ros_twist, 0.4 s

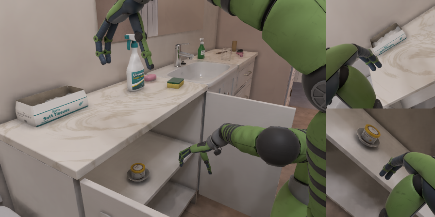R 529 -141 522, 11 -5 -99, 98 18 10, 118, tips 15 -28 140, 23 110 144, 6 110 144. L 554 282 1092, 0 0 -100, -100 0 0, 118, tips 15 27 141, 23 -110 144, 6 -110 144. Camera 177 723 1206, 49 -79 -38, -85 -53 0

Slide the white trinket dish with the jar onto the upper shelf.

finished: true
